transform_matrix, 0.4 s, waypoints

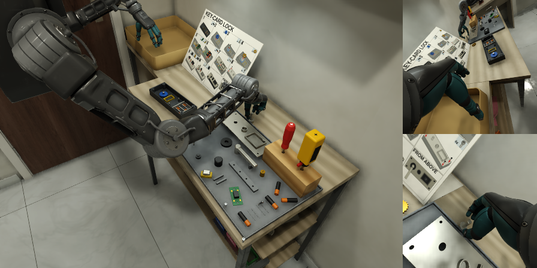R 652 -256 46, 0 0 -100, 97 26 0, 33, tips 15 23 124, 24 72 125, 6 72 125, -10 40 65. L 474 336 153, 0 -1 -100, -42 91 -1, 96, tips 15 12 123, 21 -106 124, 4 -106 125, -13 -107 122. Base. Camera 33 -870 783, 37 60 -71, 85 -53 -1
right matrix: -0.257 0.966 -0.003 0.652 0.966 0.257 -0.001 -0.256 -0.001 -0.003 -1.000 0.046; gripper: 0.033; thumb: 0.015 0.023 0.124; index: 0.024 0.072 0.125; middle: 0.006 0.072 0.125; ring: -0.010 0.040 0.065
left matrix: -0.907 -0.422 0.003 0.474 -0.422 0.907 -0.009 0.336 0.001 -0.009 -1.000 0.153; gripper: 0.096; thumb: 0.015 0.012 0.123; index: 0.021 -0.106 0.124; middle: 0.004 -0.106 0.125; ring: -0.013 -0.107 0.122
base: 0.000 0.000 0.000

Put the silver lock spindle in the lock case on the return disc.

right matrix: -0.257 0.966 -0.001 0.653 0.966 0.257 -0.001 -0.256 -0.001 -0.001 -1.000 0.043; gripper: 0.024; thumb: 0.015 0.028 0.124; index: 0.023 0.067 0.125; middle: 0.006 0.067 0.125; ring: -0.010 0.040 0.066
left matrix: -0.907 -0.422 0.003 0.473 -0.422 0.907 -0.009 0.335 0.001 -0.009 -1.000 0.153
